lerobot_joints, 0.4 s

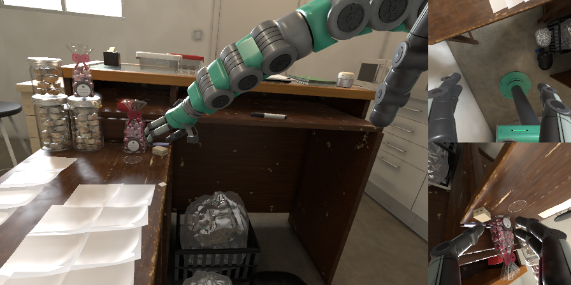R joints 14 21 -16 14 -31 8 -9, 934 -210 69, 65 -23 -72, 51 83 20, 53, tips 0 -36 145, 12 34 146, -12 34 146. L joints 4 7 1 21 -2 25 82, 574 261 287, 0 0 -100, -6 -100 0, 126, tips 0 75 145, 12 -74 147, -12 -74 147. Camera 682 420 323, 14 -93 -35, -98 -18 9
{"right_j1.pos": 13.9, "right_j2.pos": 21.4, "right_j3.pos": -16.2, "right_j4.pos": 13.7, "right_j5.pos": -31.1, "right_j6.pos": 8.4, "right_j7.pos": -9.0, "right_grip.pos": 42, "right_thumb_x.pos": 0.0, "right_thumb_y.pos": -35.6, "right_thumb_z.pos": 145.3, "right_index_x.pos": 11.5, "right_index_y.pos": 34.1, "right_index_z.pos": 146.4, "right_middle_x.pos": -11.5, "right_middle_y.pos": 34.1, "right_middle_z.pos": 146.4, "left_j1.pos": 4.1, "left_j2.pos": 6.8, "left_j3.pos": 0.9, "left_j4.pos": 21.0, "left_j5.pos": -1.8, "left_j6.pos": 25.3, "left_j7.pos": 82.2, "left_grip.pos": 100, "left_thumb_x.pos": 0.0, "left_thumb_y.pos": 75.2, "left_thumb_z.pos": 145.4, "left_index_x.pos": 11.5, "left_index_y.pos": -74.1, "left_index_z.pos": 146.5, "left_middle_x.pos": -11.5, "left_middle_y.pos": -74.1, "left_middle_z.pos": 146.5}

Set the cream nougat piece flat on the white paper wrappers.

{"right_j1.pos": 14.3, "right_j2.pos": 22.2, "right_j3.pos": -14.0, "right_j4.pos": 13.1, "right_j5.pos": -31.4, "right_j6.pos": 8.0, "right_j7.pos": -13.7, "right_grip.pos": 42, "right_thumb_x.pos": 0.0, "right_thumb_y.pos": -35.8, "right_thumb_z.pos": 144.8, "right_index_x.pos": 11.5, "right_index_y.pos": 34.2, "right_index_z.pos": 146.4, "right_middle_x.pos": -11.5, "right_middle_y.pos": 34.2, "right_middle_z.pos": 146.4, "left_j1.pos": 4.1, "left_j2.pos": 6.8, "left_j3.pos": 0.9, "left_j4.pos": 21.0, "left_j5.pos": -1.8, "left_j6.pos": 25.3, "left_j7.pos": 82.2, "left_grip.pos": 100, "left_thumb_x.pos": 0.0, "left_thumb_y.pos": 75.2, "left_thumb_z.pos": 145.4, "left_index_x.pos": 11.5, "left_index_y.pos": -74.1, "left_index_z.pos": 146.5, "left_middle_x.pos": -11.5, "left_middle_y.pos": -74.1, "left_middle_z.pos": 146.5}
